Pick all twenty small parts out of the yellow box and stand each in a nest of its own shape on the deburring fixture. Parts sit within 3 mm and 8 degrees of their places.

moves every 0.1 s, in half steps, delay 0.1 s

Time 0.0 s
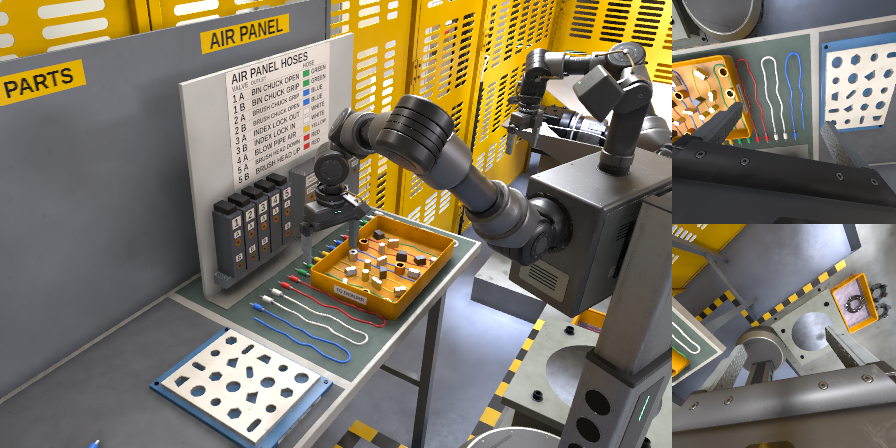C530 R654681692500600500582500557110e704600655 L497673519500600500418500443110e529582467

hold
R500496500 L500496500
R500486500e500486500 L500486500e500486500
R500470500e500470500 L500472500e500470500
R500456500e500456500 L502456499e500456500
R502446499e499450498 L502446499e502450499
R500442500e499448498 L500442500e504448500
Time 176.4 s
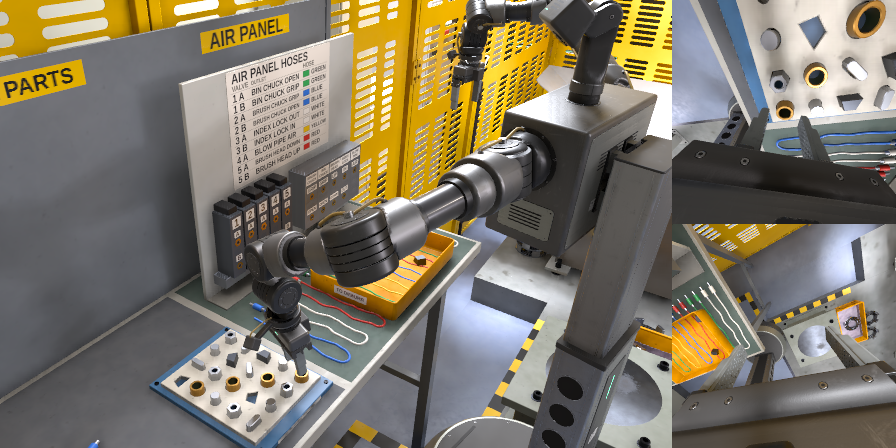C530 R605646700500600500571500571110e660566673 L483716482515599509452500588041e505616437

L564494596494540501500e452504558
L564494596496540500500e445500575
L562494597496540500500e444500587
L563496594495540498500
L565498593495540498500
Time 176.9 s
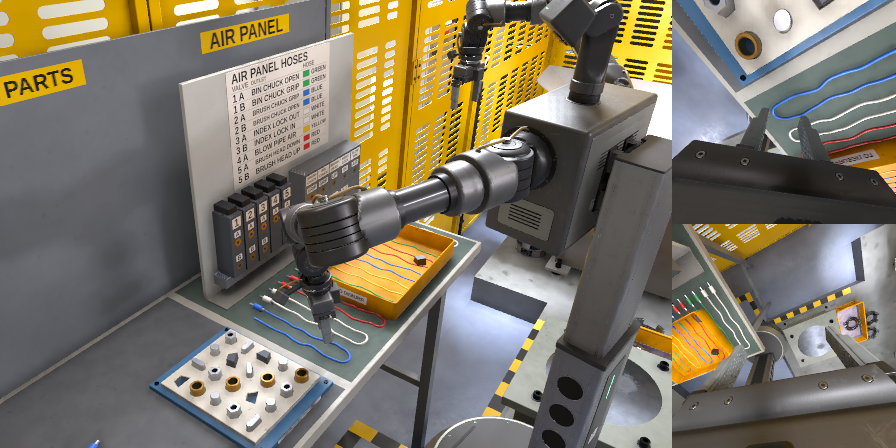C530 R605646700500600500571500571110e660566673 L498715505515599499484504599041e493617456

L564498596494542496500
L563498594494542496500
L561498595496540495500
L563500594496540495500e476508644
L565502595495540494500e486494660
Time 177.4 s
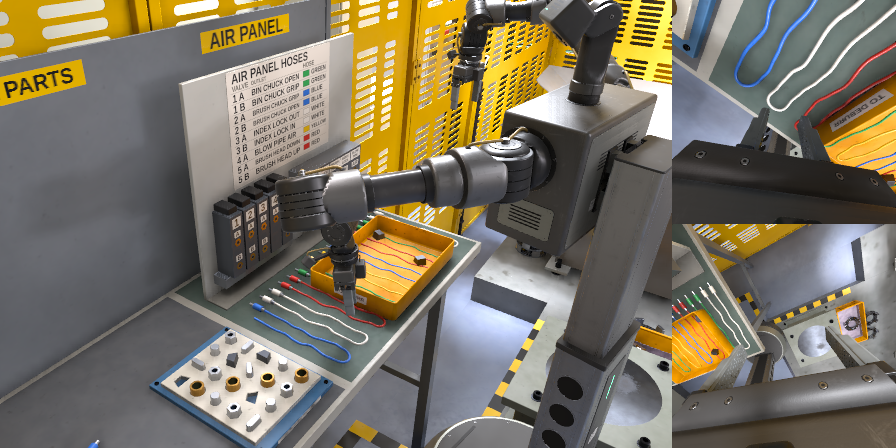C530 R605646700500600500571500571110e660566673 L512714525515598490515508598041e485620481

L565502595495540494500e498490667
L564500596495540494500
L564502596496540491500
L564502596496540491500e535494647
L562504592495540489500e546486647
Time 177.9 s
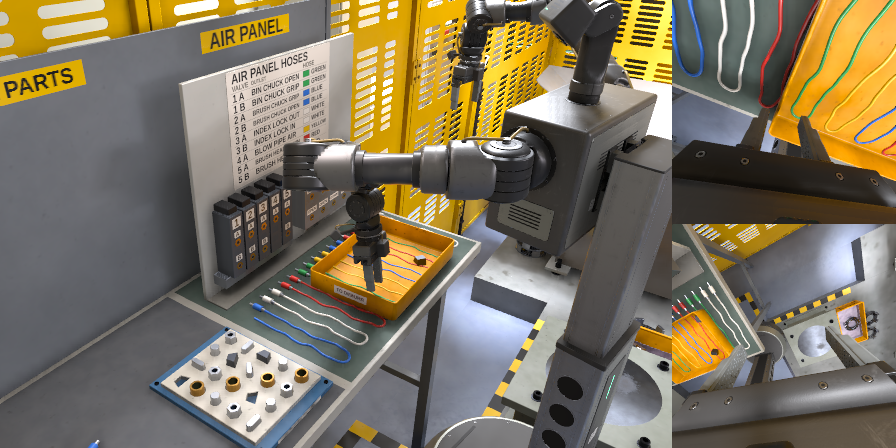C530 R605646700500600500571500571110e660566673 L529715551515597479551511586041e487619526

L562504592495540489500
L563506594495538489500
L564506596495538489500
L563508594497538488500
L563510594496538487500
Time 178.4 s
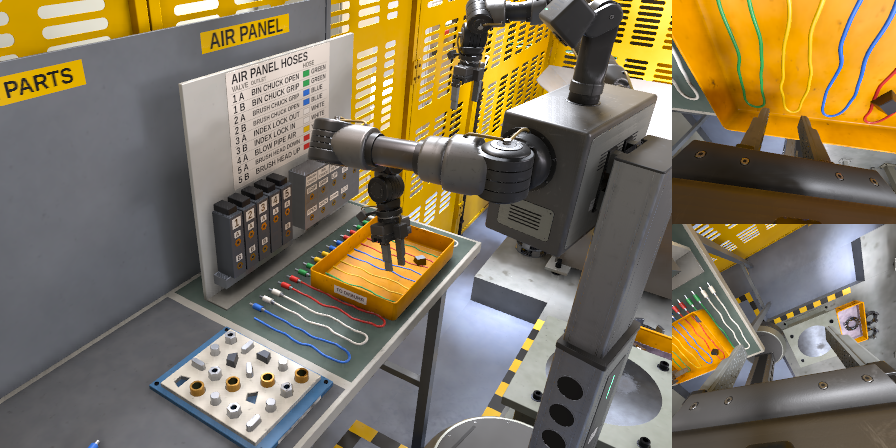C530 R605646700500600500571500571110e660566673 L543716571515594470574509566041e499619551

L563512594496538487500
L562514592496538487500
L559518587497532488500
L551520575497524490500
L535520554
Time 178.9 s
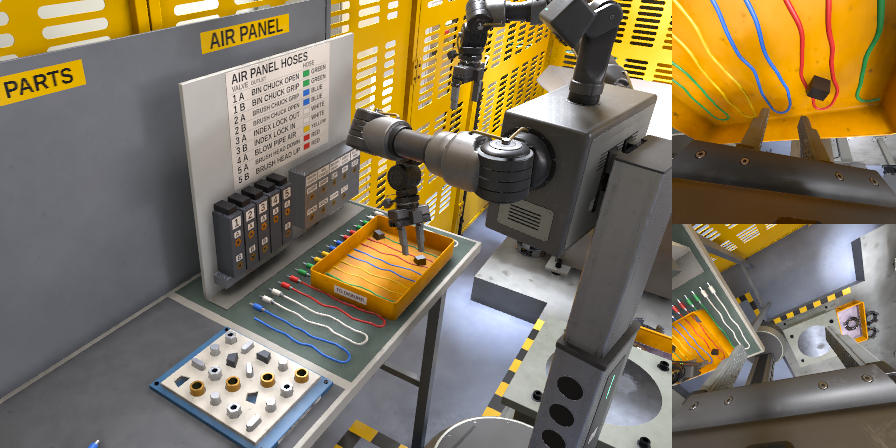C530 R605646700500600500571500571110e660566673 L558719593515591461592502540041e523623575

L520518533
L508512512
hold
L500500500502502499500
hold
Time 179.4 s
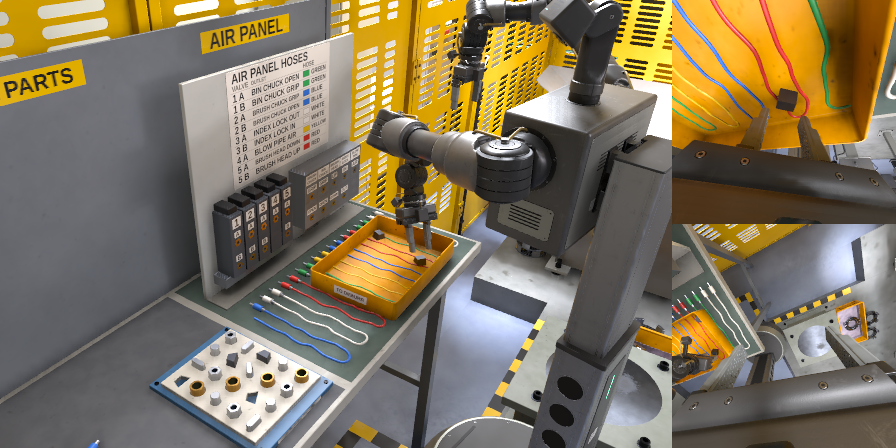C530 R605646700500600500571500571110e660566673 L563723601515590460594500535041e533625581

hold
hold
L500514500
L502526499
L504536498
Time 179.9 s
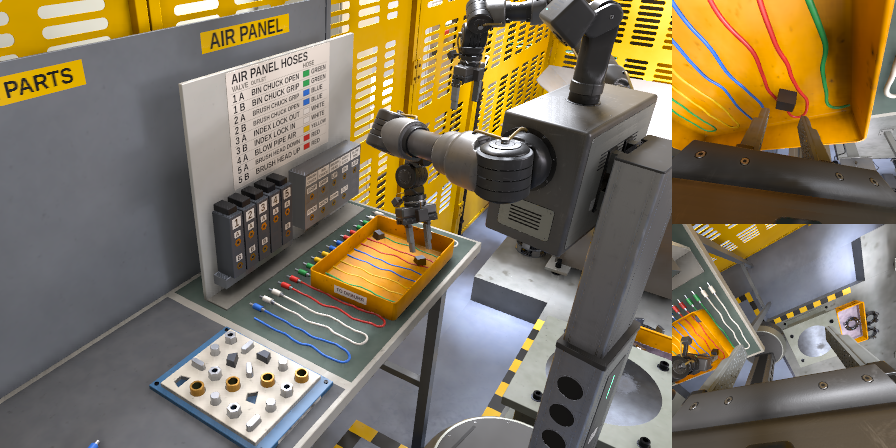C530 R605646700500600500571500571110e660566673 L563723601515591460594499534041e533626581

L502536499
L499528498
L499518498
L500508500
hold
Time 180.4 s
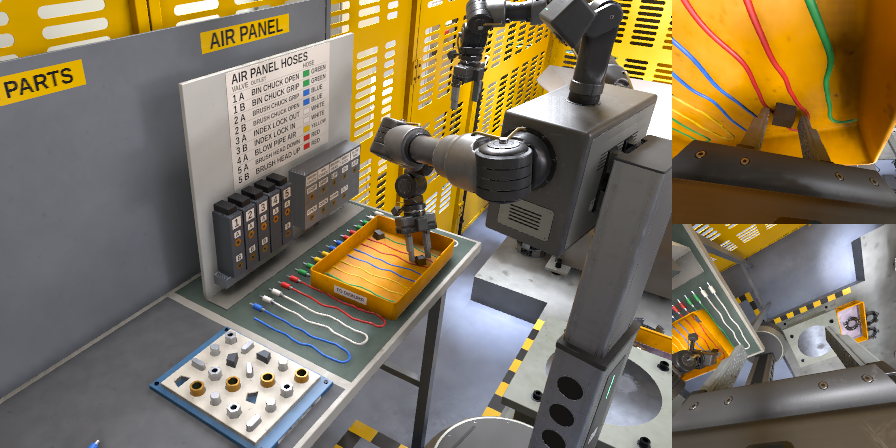C530 R605646700500600500571500571110e660566673 L564731601515590460594499534041e536631582

L500500500
L500500500498500501460
hold
hold
hold
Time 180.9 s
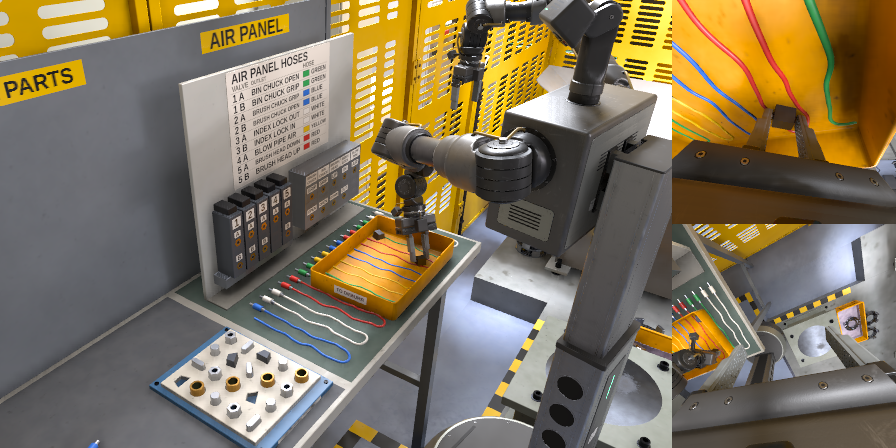C530 R605646700500600500571500571110e660566673 L564731601515590460594500534027e537632582

L499498498
L497486499503500501500
L493474499504498503500e480472494
L479472497512498507500
L463478493522496514500
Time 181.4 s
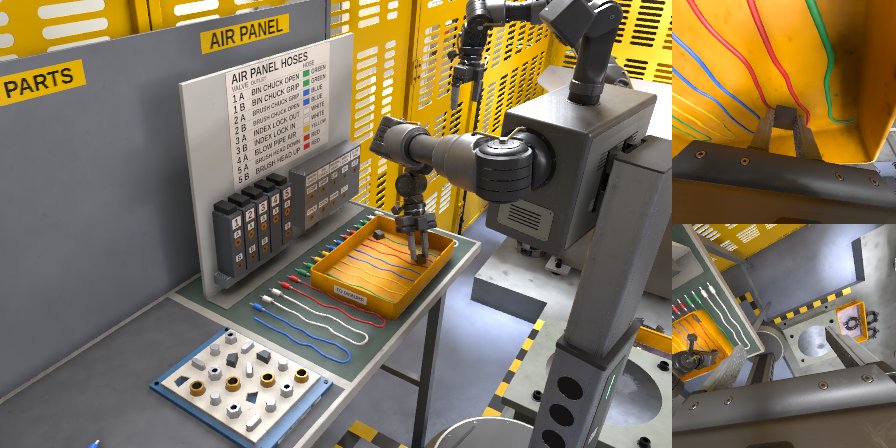C530 R605646700500600500571500571110e660566673 L563728601514591461594500535027e533627581

L453484494532496520500
L449486491535494521500
L450490493535494521500
L450492493537494522500
L451494495537494522500
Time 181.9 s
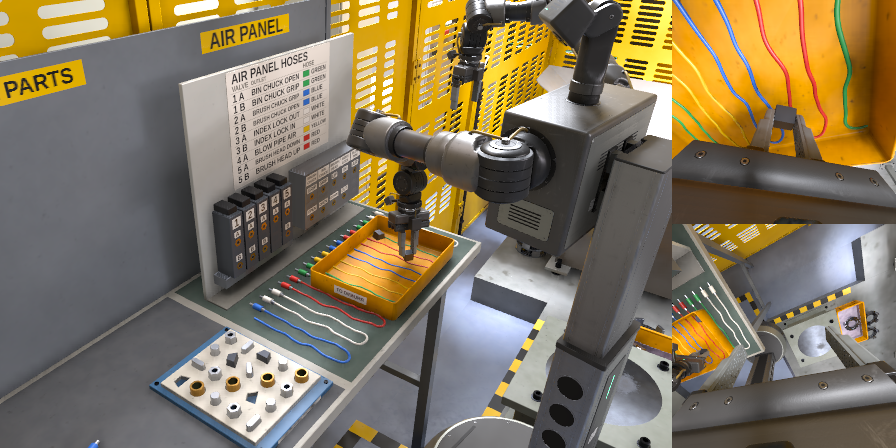C530 R604646700500600500571500571110e660566673 L552725600501599484592505539027e519622572

L450496493537494522500
L448498494536494520500
L447498492536494520500
L448498494536494520500
L449500491538494519500
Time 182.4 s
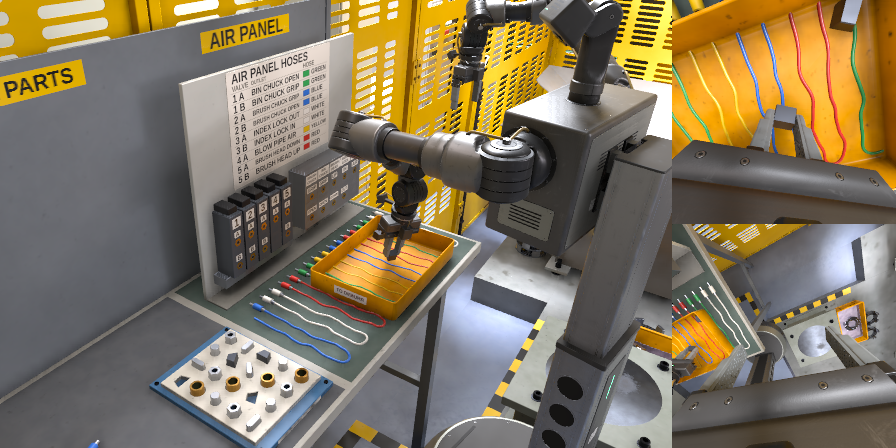C530 R605646700500600500571500571110e660566673 L540724599483597515589508546027e509621563

L450500493538494519500
L449502491538494519500e463544442
L449500496540496519500e460556421
L450502493537496518500e455554411
L457500494532496516500e460536421
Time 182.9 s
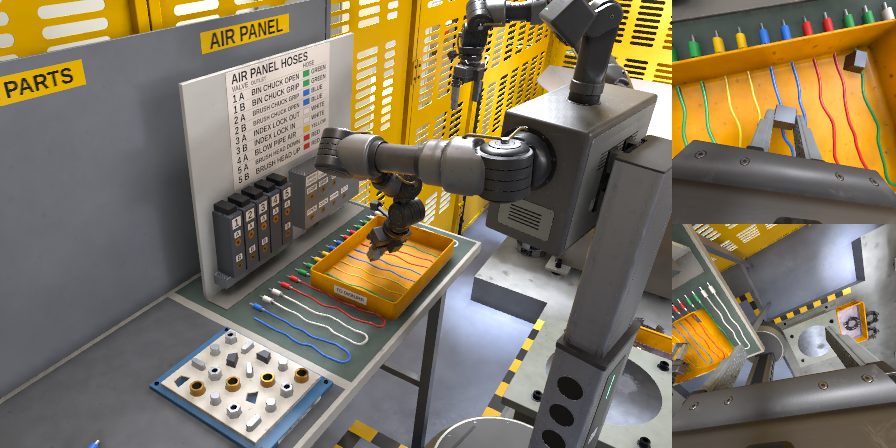C530 R605646700500600500571500571110e660566673 L527724597466582546585506553027e498631546

L466502494527498514500e475510448
L476502496523498511500e489480492
L477500498520498508500e498472510
L480496501516500506500e495500489
L484496499509500505500e492512479
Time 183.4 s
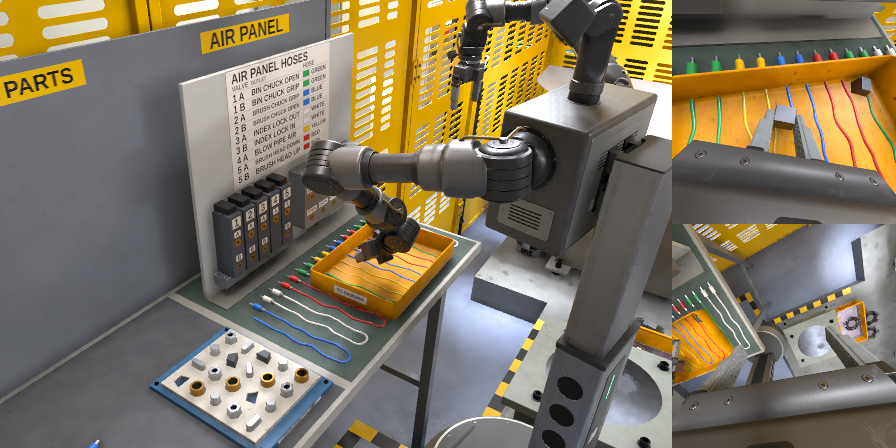C530 R605646700500600500571500571110e660566673 L519725596458568560583503556027e494631540

Le497510488
hold
hold
hold
hold
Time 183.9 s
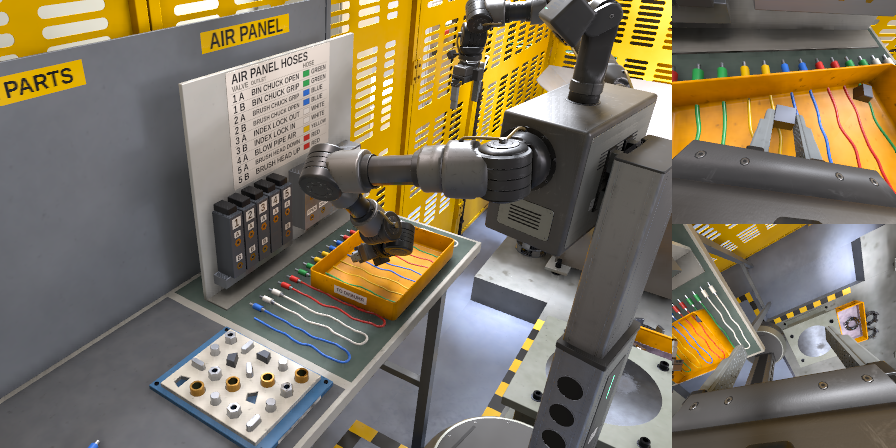C530 R604645700500600500571500571110e660566673 L517725596457566562583502556027e494632538

hold
Le501500502
L499500498e499502498
Le499502498
Le499502498
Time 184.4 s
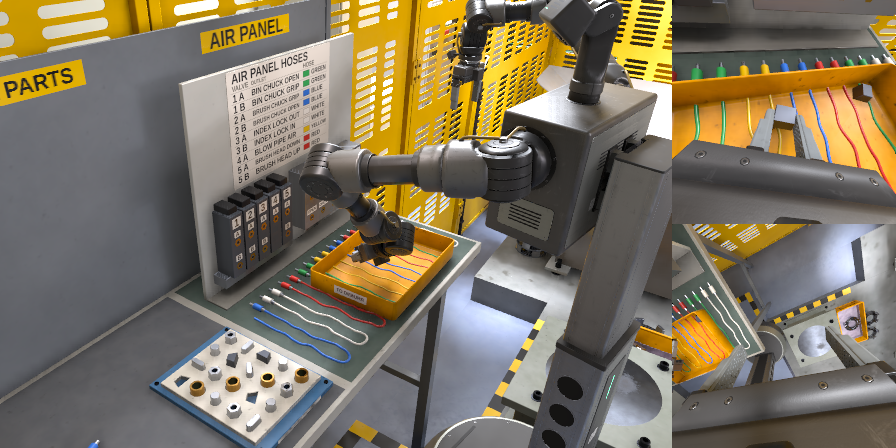C530 R605646700500600500571500571110e660566673 L517725596457566562583502556027e494632538

Le500500500
Le500500500
Le501500502
Le501500502
Le501500502
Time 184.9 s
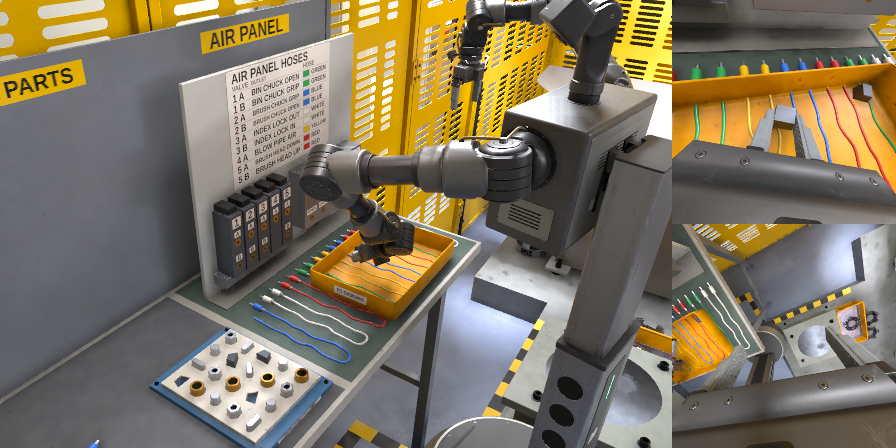C530 R605646700500600500571500571110e660566673 L517725596457566562583502556027e494632538

L501500502502500499500e498516486
L497500499505500502500e495536467
L489500496508500503500e496548460
L483498497509500505500e502546466
L482496500511500504500e504538476
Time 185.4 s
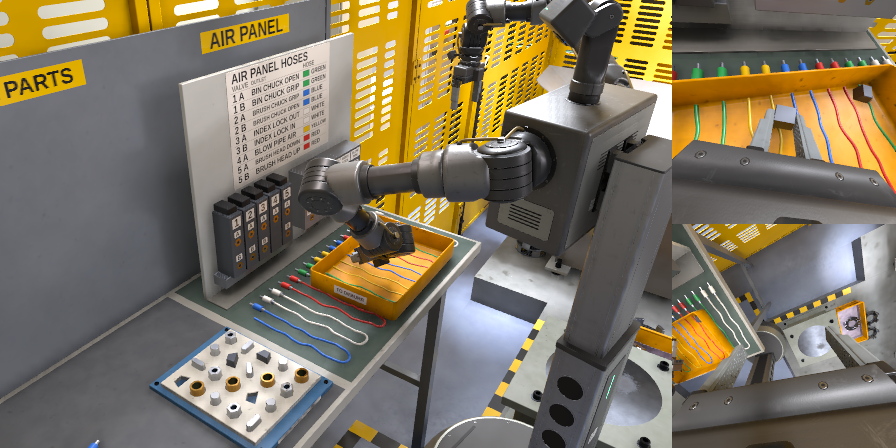C530 R605646700500600500571500571110e660566673 L516725595456563564583501556027e493640530

L485498501509500505500e507536483
L487498500509500505500e508532489
L487498500509498505500e509528491
L488506499508498503500e509530487
L493518499e509536478
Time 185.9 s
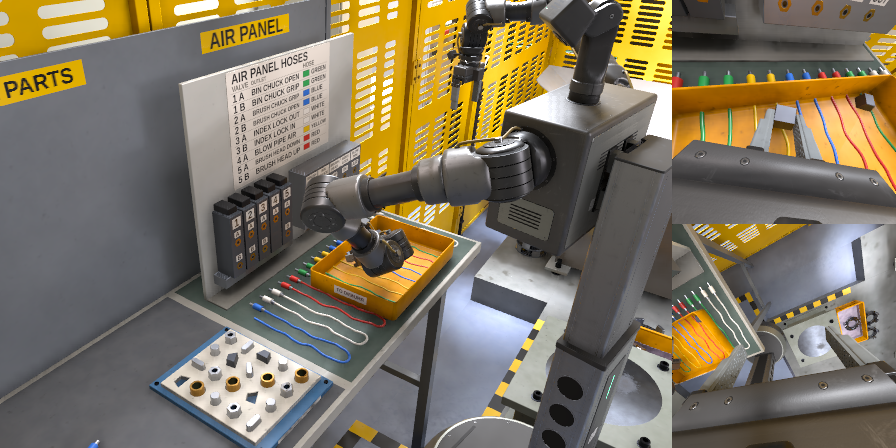C530 R605646700500600500571500571110e660566673 L513724595454558567582500557027e494646527

L497522499e508536474
L500518500e504526476
L500508500500500500510e503516483
L500502500500500500508
L502500499
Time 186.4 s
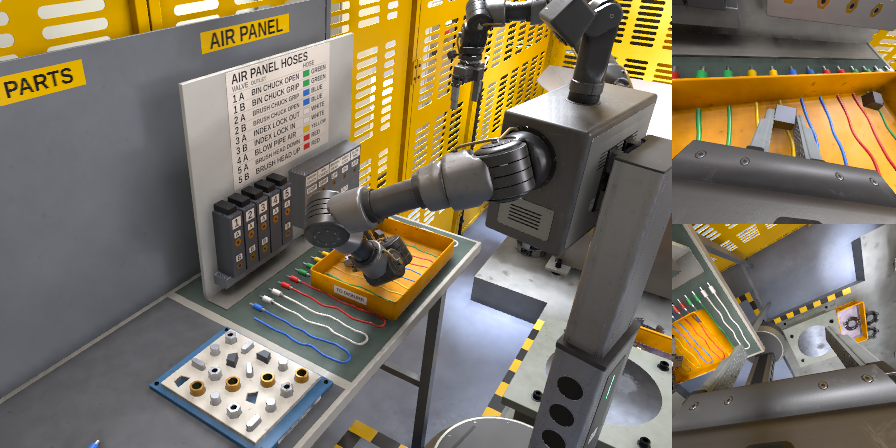C530 R605646700500600500571500571110e660566673 L512728595453557568582500557027e495653522

hold
L502494499
L500480500e496502482
L500468500495512503500e481478465
L500466500483530506500e463440451
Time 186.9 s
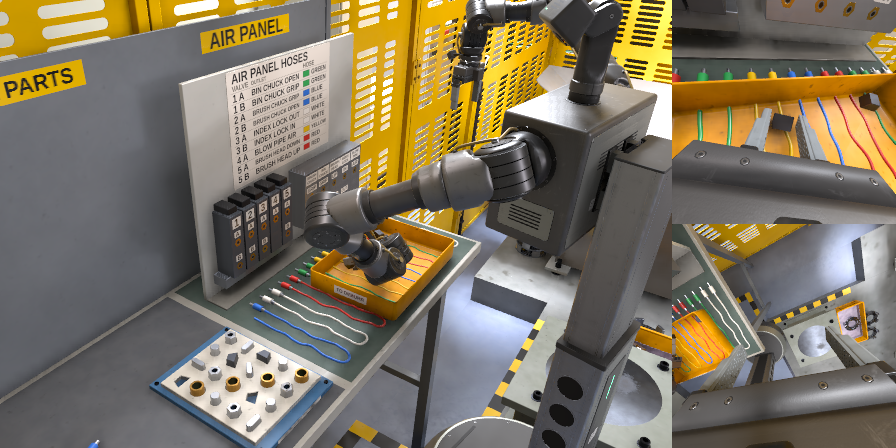C530 R605646700500600500571500571110e660566673 L513725595455557568583501555035e494652518

L500466500473550508500e455414437
L501472497468566511500e460422421
L500478491469574510497e471438416
L500480487474580510500e480440439
L502482486478582510500e483438459
